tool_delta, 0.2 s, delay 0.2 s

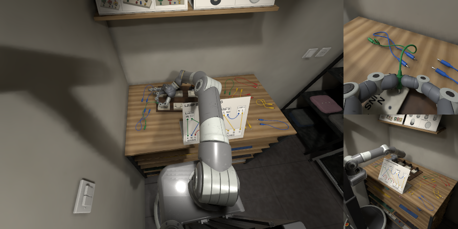R -108 810 674, -71 56 -42, -51 0 86, 4, tips 0 -17 157, 30 127 155, 0 11 160, -30 124 158. Base. Head -9 55. Camera 877, 0 82 57, 100 0 0

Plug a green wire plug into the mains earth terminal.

R492499492500490500496t500507496i500500500m500488493r500501499 B500500500
